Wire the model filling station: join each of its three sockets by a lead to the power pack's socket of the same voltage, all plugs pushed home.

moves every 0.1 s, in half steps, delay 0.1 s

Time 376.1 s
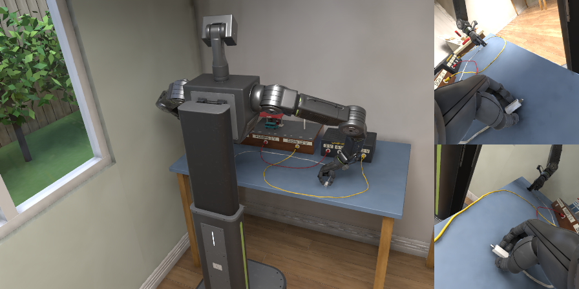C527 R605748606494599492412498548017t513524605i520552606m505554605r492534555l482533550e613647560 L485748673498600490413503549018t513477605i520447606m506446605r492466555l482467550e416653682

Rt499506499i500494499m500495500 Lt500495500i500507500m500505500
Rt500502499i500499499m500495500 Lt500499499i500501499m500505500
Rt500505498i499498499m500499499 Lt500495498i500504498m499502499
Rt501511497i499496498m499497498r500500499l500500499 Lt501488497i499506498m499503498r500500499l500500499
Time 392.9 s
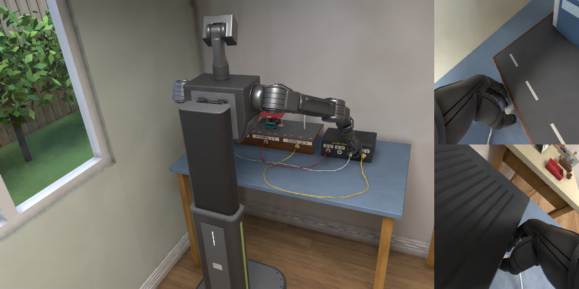C527 R649740652481597518584525452022t513520605i516554605m505555605r492535547l482534543e606652598 L499740731539591486588459474022t510479605i521446606m505444606r492465548l482466543e450652690

Ri503502500r500499506l500500504 Lt501500500i499498500l500501505
Lt501500500r500500502
Rr500499504 Lt501500500
Rr500500502l500500501 Lr500500502
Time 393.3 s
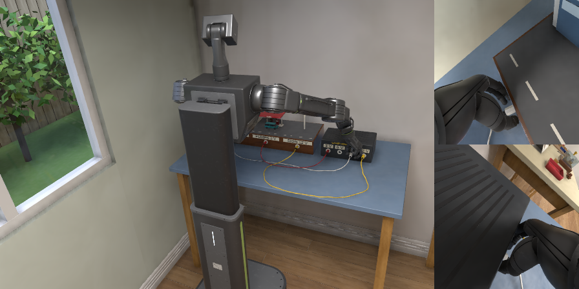C527 R649740652481597518584525452028t513519605i519559605m505559605r492534553l482533548e606652598 L499739731539591486588459474028t512481605i520440606m506440606r492466552l482468548e450652690

R497496497r500500501l500500501 L497496497l500500501
R497488488 L490488492r500500502
R494476479l501500501 L482478486502502499500
R489472468502500499500 L474474478506506498500
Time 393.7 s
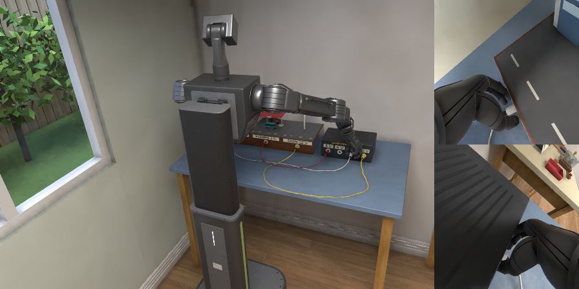C527 R649739651482597518584525451028t513519605i519559605m505559605r492534555l482533549e607651596 L498738730538591486588459474028t512481605i520440606m506440606r492466555l482468550e448651690

R483472459504498499500 L470474466509512496500
R475478451 L468482457513518493500
R470486448504496499500 L471490452514522490500
R472492456504496499500 L477496459512522491500e446484498
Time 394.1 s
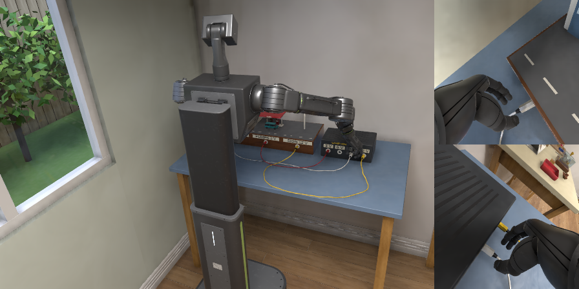C527 R647735646482596520584525452028t513519605i519559605m505559605r492534555l482533550e611648589 L494735726540591488585459467028t512481605i520440606m506440606r492466555l482468550e441649691

R479496468 L482498470509516494500
R487498481 L489498482
hold
hold
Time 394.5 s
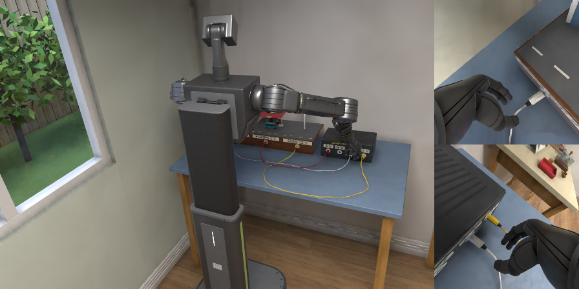C527 R644735641482596521585526454028t513519605i519559605m505559605r492534555l482533550e613646581 L492735721542590489580458458028t512481605i520440606m506440606r492466555l482468550e433647691

hold
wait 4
R498496499
hold
hold
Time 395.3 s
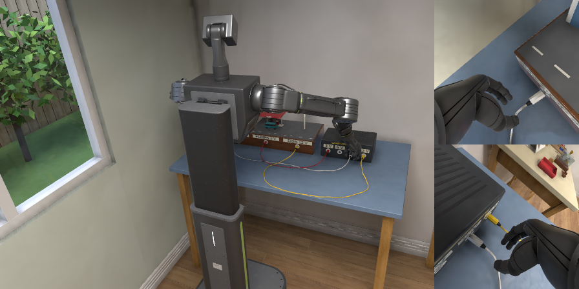C527 R644735641482596521585526454028t513519605i519559605m505559605r492534555l482533550e613645581 L492735721542590489580458458028t512481605i520440606m506440606r492466555l482468550e433646691

hold
hold
L508504516
L519510534502502499500
L528514544
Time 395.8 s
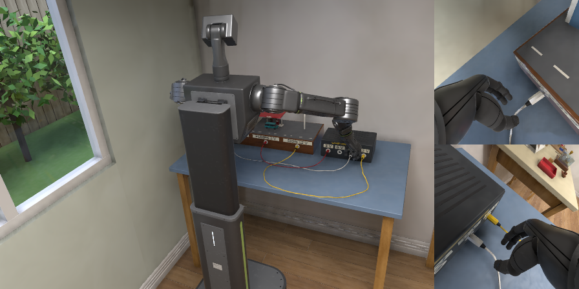C527 R644735641482596521585526454028t513519605i519559605m505559605r492534555l482533550e614645581 L492735722542590489580458458028t512481605i520440606m506440606r492466555l482468550e433646691

L530516544
L528516534501500498500
L521518523
L516518514
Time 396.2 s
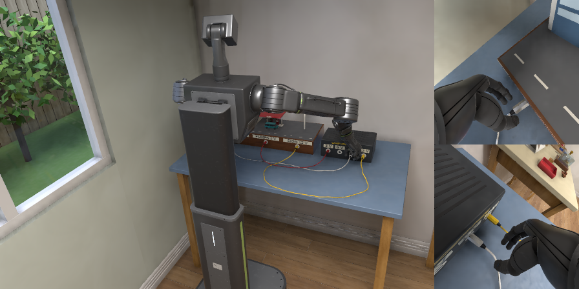C527 R644735641482596521585526454028t513519605i519559605m505559605r492534555l482533550e614645581 L497738729542590489580458457028t512481605i520440606m506440606r492466555l482468550e440649691

L512516507
L509510504
L505506503
hold
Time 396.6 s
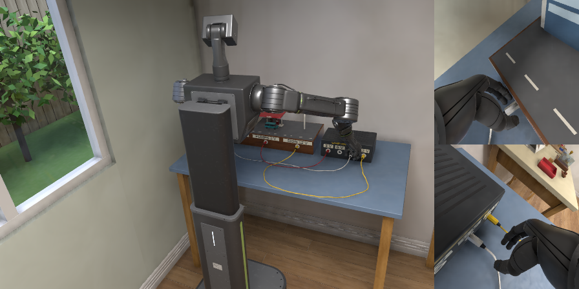C527 R644735641482596521585526454028t513519605i519559605m505559605r492534555l482533550e614645581 L499740730543590490580457457028t512481605i520440606m506440606r492466555l482468550e444651690

hold
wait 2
Lt500495500i500506500m500506500
hold
Lt500495500i500507500m500506500
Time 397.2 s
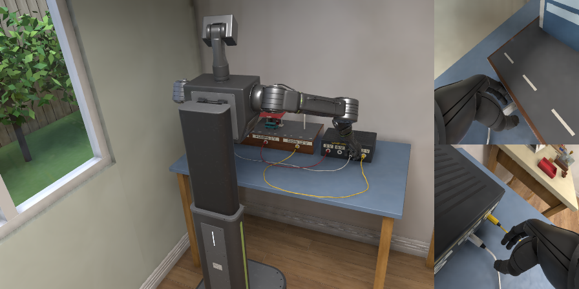C527 R644735641482596521585526454028t513519605i519559605m505559605r492534555l482533550e614645581 L499741731543590490580457457026t512480605i520441606m506442606r492466555l482468550e445652690

Lt500496500i500507500m500506500
Lt500496500i500507500m500506500
Lt500496500i500507499m500506499
Lt500500499i500507499m500506499
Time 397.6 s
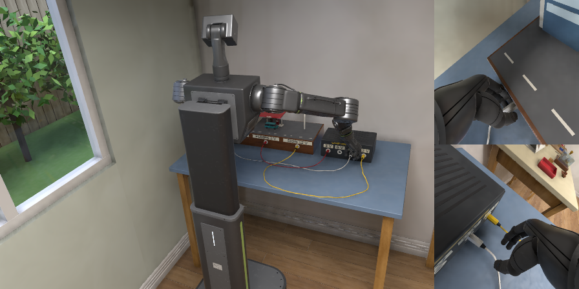C527 R644735641482596521585526454028t513519605i519559605m505559605r492534555l482533550e614645581 L499741731543590490580457457012t513475605i520450606m506450606r492466555l482468550e445652690

Lt500498499i500503499m500502499
Lt501491497i499505498m499503498
R499498498 Lt501484496i498506498m499504498r500500498l501500498
Lt502482495i498509497m499506497
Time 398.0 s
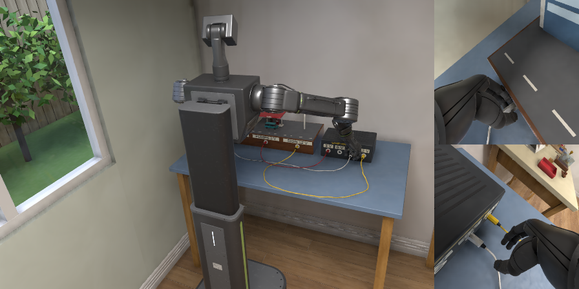C527 R644735641482596521585526454028t513519605i519559605m505559605r492534555l482533550e614645581 L499741731543590490580457457009t513474604i521453606m505453605r492466555l482468550e445652690

Lr500500498
Li497510496m500507497r500500498l501500498
Li497510496r500500498
Lr500500498l501500498
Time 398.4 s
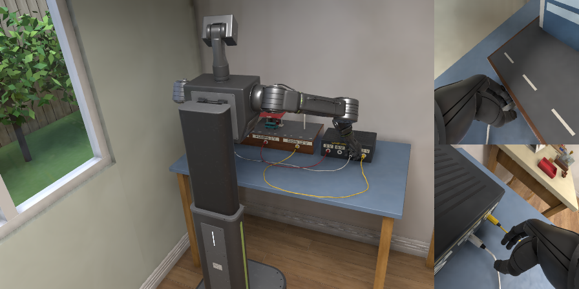C527 R644735641482596521585526454028t513519605i519559605m505559605r492534555l482533550e614645581 L499741731543590490580457457007t513472604i520453606m505453605r492466552l483468547e445652690

hold
Lr500500498l500500498
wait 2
L502496501t503478491i497513494m499510495r500499498l500499499
L505494505t503475489i497514493m499511494
L506492507t503474489i497515494m499511494l500499499
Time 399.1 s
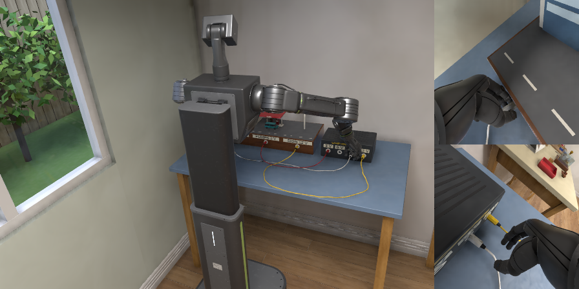C527 R644735641482596521585526454028t513519605i519559605m505559605r492534555l482533550e614645581 L499741731542590490580457457006t512472604i520453606m505454605r492466549l482467544e445652690

L506492509m499511494r499499499l500499499
L507492511502500499500t504476490i496516493
L509492512
L509492512
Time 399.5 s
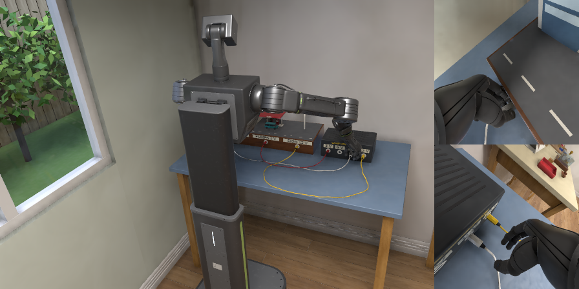C527 R643734641482596521585526454028t513519605i519559605m505559605r492534555l482533550e613645581 L500741731542590489580458457005t510471604i518452606m505454605r491465548l482466543e446652690

L507494511
L507492511
Lt509477490i503517493r500499499l500499499
L505494511
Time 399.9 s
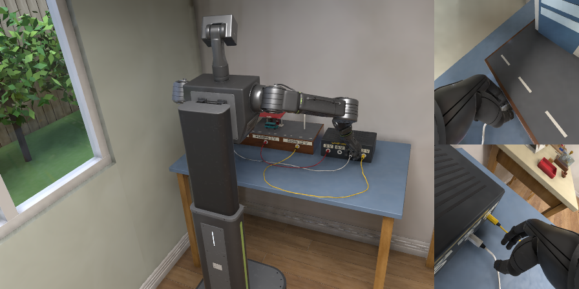C527 R643734641482596521585526454028t513519605i519559605m505559605r492534555l482533550e613645581 L501741732542590490580458457004t508470603i513452606m504454605r491465548l482466543e447652690

hold
L502494506t507477490i503515494m500512494
L499494502
L498492501
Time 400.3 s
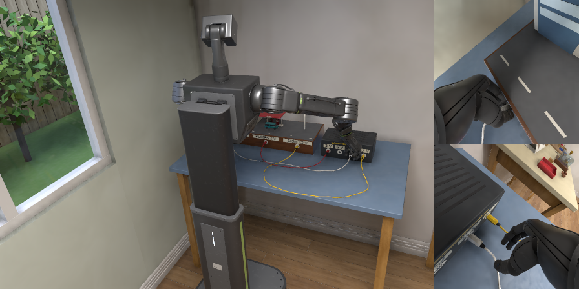C527 R644735641482596521585526454028t513519605i519559605m505559605r492534555l482533550e613646581 L501741732542590490580458457003t508469603i518452606m504455605r491464547l482465542e447652690

Li497516493
hold
hold
L499492502
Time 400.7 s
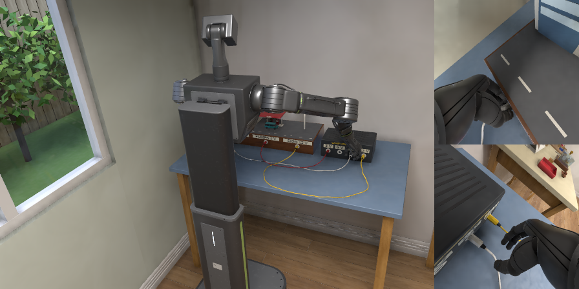C527 R644735641482596521585526454028t513519605i519559605m505559605r492534555l482533550e614645581 L501741732542590490580458457003t508469603i516452606m504455605r491464547l482465542e447652690

hold
hold
L502492506
L504492509
L505492511
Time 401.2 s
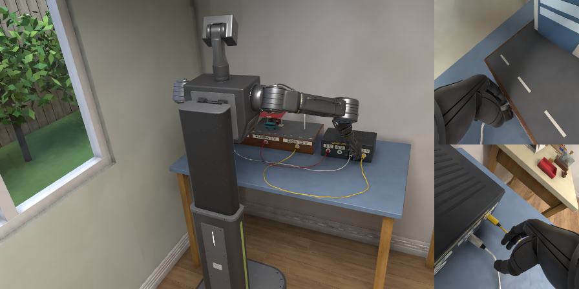C527 R644735641482596521585526454028t513519605i519559605m505559605r492534555l482533550e614645581 L501741732542590490580458457002t508469603i515452606m504456605r491464547l482465542e447652690

hold
L503492512
hold
L500492506t509478491
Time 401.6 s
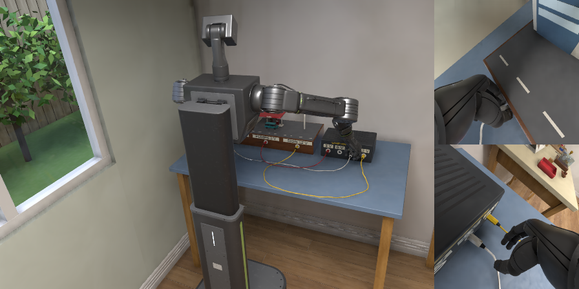C527 R644734641482596521585526454028t513519605i519559605m505559605r492534555l482533550e613645581 L501741732542590490580458457002t507469603i515452606m504456605r491464547l482465542e448652690

L499492502
L496492501
hold
hold
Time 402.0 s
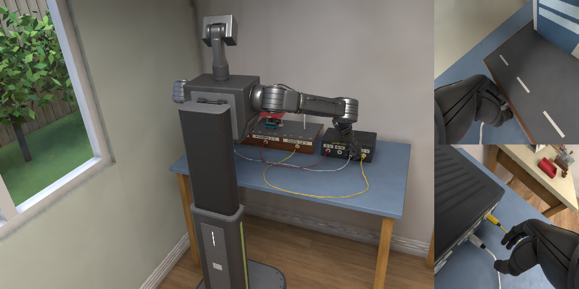C527 R644735641482596521585526454028t513519605i519559605m505559605r492534555l482533550e613645581 L501741732542590490580458457002t507469603i515452606m504456605r491464547l482465542e447652690

hold
hold
L496494499
L491494496
hold
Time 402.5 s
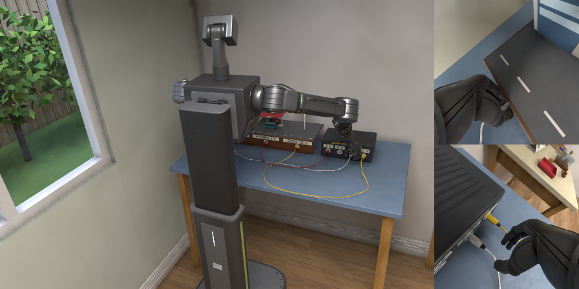C527 R644735641482596521585526454028t513519605i519559605m505559605r492534555l482533550e614645581 L501741732542590490580458457002t508469603i515452606m504456605r491464547l482465542e447652690

hold
hold
hold
L497498497
hold
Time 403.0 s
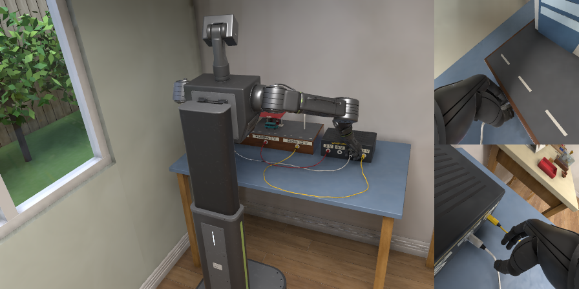C527 R644735641482596521585526454028t513519605i519559605m505559605r492534555l482533550e614645580 L501741732542590490580458457001t509469603i515453606m504457605r491464547l482465542e446652690

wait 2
L496496499
L498498499
Lt504479490m501507495
hold
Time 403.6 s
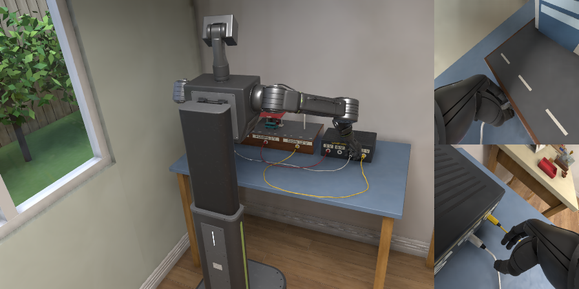C527 R644735641482596521585526454028t513519605i519559605m505559605r492534555l482533550e614645580 L501741731542590490580458457000t510468603i515453605m504458604r491464547l482465542e446652690

hold
hold
L498498499
hold
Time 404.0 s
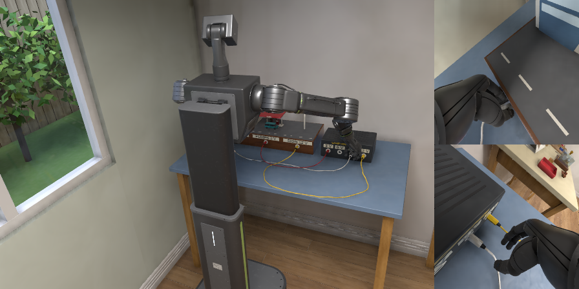C527 R644735641482596521585526454028t513519605i519559605m505559605r492534555l482533550e614645581 L501741731542590490580458457000t510468603i516454605m506457604r491464547l482465542e446652690

hold
hold
Lt503481492m498506497
Lt501491497i501507498m499503499
Lt500501500i501500500m501500500
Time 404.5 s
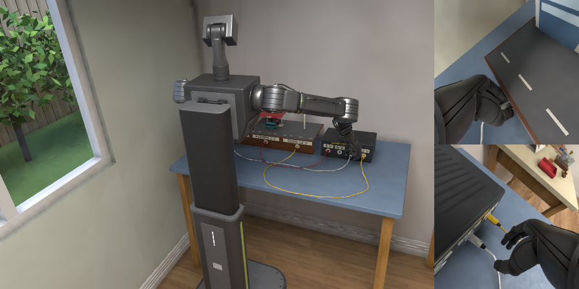C527 R644735641482596521585526454028t513519605i519559605m505559605r492534555l482533550e614645581 L501741731542590490580458457000t510468603i515454605m505457604r491464547l482465542e446653690

Li500499500m501499500
Lt500501500i499499500m501499500
Lt500501500i499498500m500498499
Lt500503500i499497500m500497499
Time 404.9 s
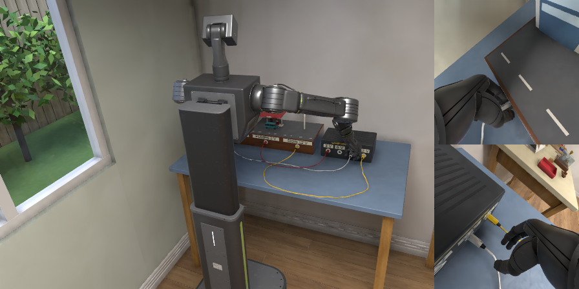C527 R644735641482596521585526454028t513519605i519559605m505559605r492534555l482533550e614645581 L501741731542590490580458457005t510470603i516452606m506455605r491464547l482465542e446653690

Lt502510500i500491499m501487499r500500501l500501501
Lt502511501i502490500m500484500r500502505l500502504
Lt502507501r500501504l500501503
Li501496500m499496501r500502504l501501505
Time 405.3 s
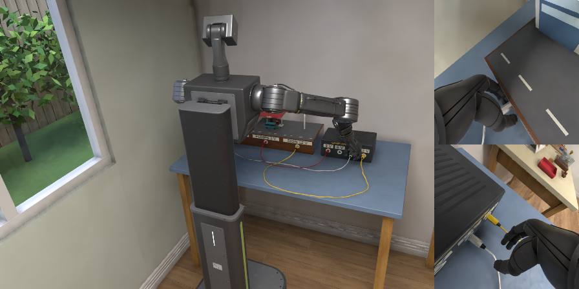C527 R644735641482596521585526454028t513519605i519559605m505559605r492534555l482533550e614645581 L501741731542590490580458457025t512480604i517443605m506441604r491465550l481466545e446652690

Li502499500m499501501r500501504
Lr500501504l500500502
Lr500500502l500500501
Lr500500501l500500501
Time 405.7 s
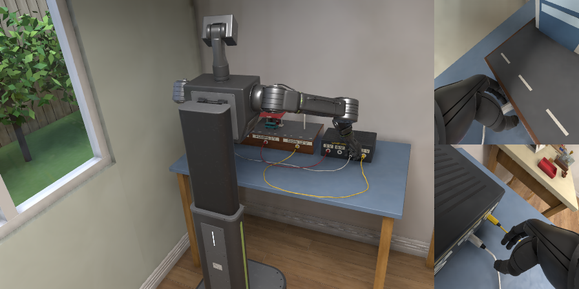C527 R644735641482596521585526454028t513519605i519559605m505559605r492534555l482533550e614645581 L501741731542590490580458457028t512481604i519441606m505440605r492467555l482467549e446652690

L491490496r500500501
L481476491
L471466483
L464466474
L463474462498500501500
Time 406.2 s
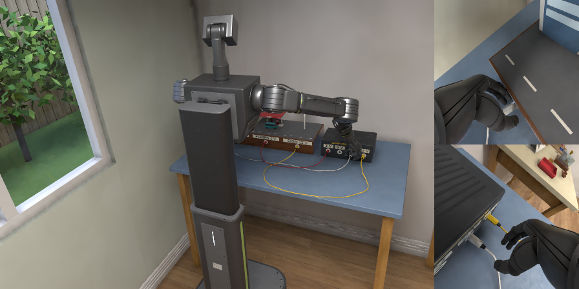C527 R644735641482596521585526454028t513519605i519559605m505559605r492534555l482533550e614645581 L498738730542590490580458457028t512481604i519441606m505440605r492467555l482467549e441650691

L464482451
L471488452496502501500
L477494461
L485496475
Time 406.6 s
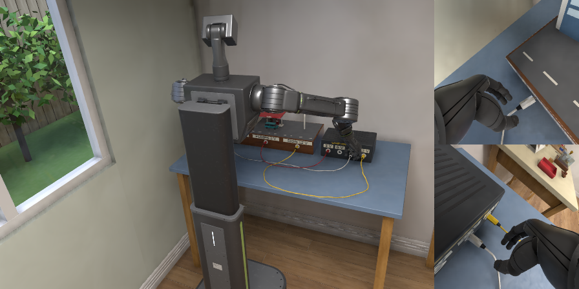C527 R644735641482596521585526454028t513519605i519559605m505559605r492534555l482533550e614645581 L494735724542590490580458457028t512481604i519441606m505440605r492467555l482467549e435648690

hold
hold
hold
hold
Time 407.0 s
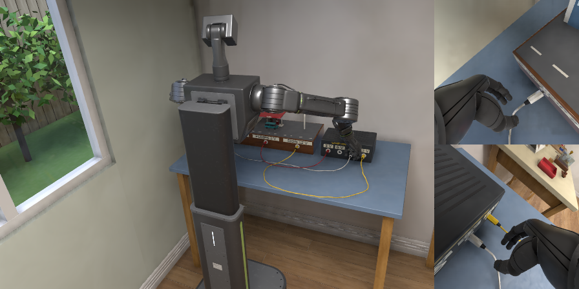C527 R644735641482596521585526454028t513519605i519559605m505559605r492534555l482533550e613645581 L492735721542590488580458457028t512481604i519441606m505440605r492467555l482467549e432648690

L508502516
L519504534502498499500
L526508545e549508506
L526510543e551508505
L523512533
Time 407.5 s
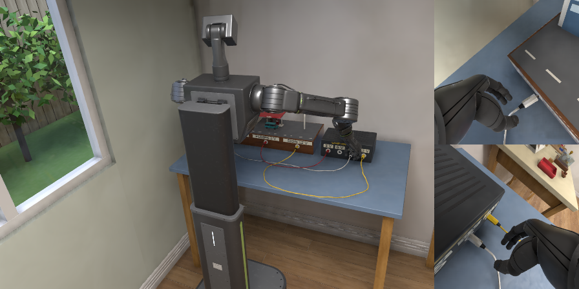C527 R644735641482596521585526454028t513519605i519559605m505559605r492534555l482533550e613645581 L495736726542590489580458457028t512481604i519441606m505440605r492467555l482467549e438649691

L518514522
L516514512
L510514508
L507512504502500499500
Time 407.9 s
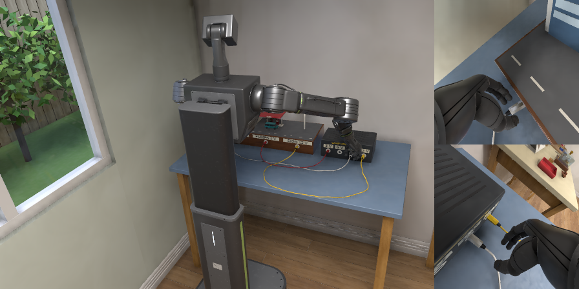C527 R644735641482596521585526454028t513519605i519559605m505559605r492534555l482533550e614645581 L498738730542590489580458457028t512481604i519441606m505440605r492467555l482467549e443651691

hold
L502504499
hold
hold
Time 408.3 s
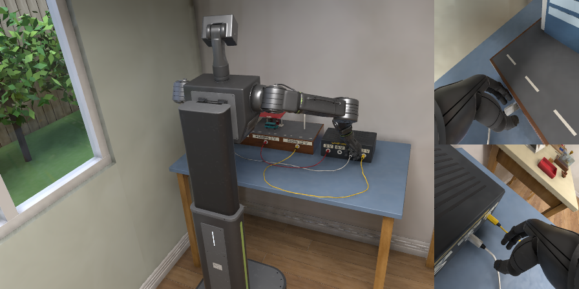C527 R644735641482596521585526454028t513519605i519559605m505559605r492534555l482533550e614645581 L499740730542590490580458457028t512481604i519441606m505440605r492467555l482467549e444651690

hold
Lt500498500i501504500m500502500
Lt500495500i501506500m500505500
Li500506500
Lt500496500i500506500m500505500
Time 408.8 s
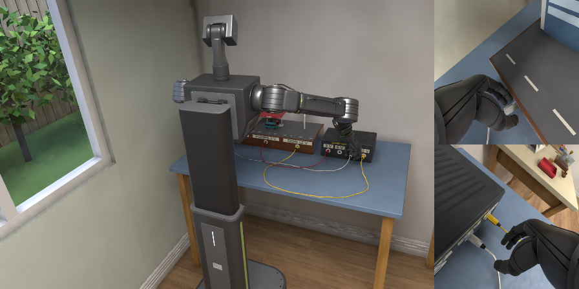C527 R644735641482596521585526454028t513519605i519559605m505559605r492534555l482533550e614645581 L499740730542590490580458457021t512478604i520445606m505443605r492467555l482467549e444652690

Lt500496500i500506500m500505500
Li500506499m500505500
Lt500496500i500507499m500505500
Lt500501500i500501499m500505500
